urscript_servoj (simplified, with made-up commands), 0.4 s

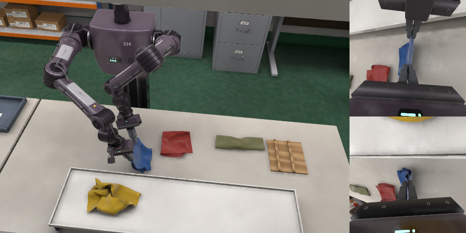R joints 91 4 -110 67 -55 25 -23, 512 95 903, -15 37 -92, 0 -93 -37, 4. L joints 113 -7 -131 118 -74 -13 26, 408 95 907, 47 34 -82, 1 -93 -37, 3. Torso joints 752. Base. Camera 1403 340 2130, -69 -4 -72, -9 100 3
right: servoj([1.5896, 0.0678, -1.9167, 1.1670, -0.9619, 0.4400, -0.3980])
right: rq_move(246)
left: servoj([1.9700, -0.1270, -2.2861, 2.0576, -1.2832, -0.2307, 0.4542])
left: rq_move(248)
set_torso([0.752])
set_base([0.000, 0.000, 0.0000])

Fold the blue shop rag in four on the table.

right: servoj([1.5500, 0.1476, -1.9456, 1.2137, -0.9229, 0.4027, -0.4443])
right: rq_move(249)
left: servoj([1.8700, -0.2388, -2.3016, 1.9080, -1.2808, -0.2272, 0.4522])
left: rq_move(255)
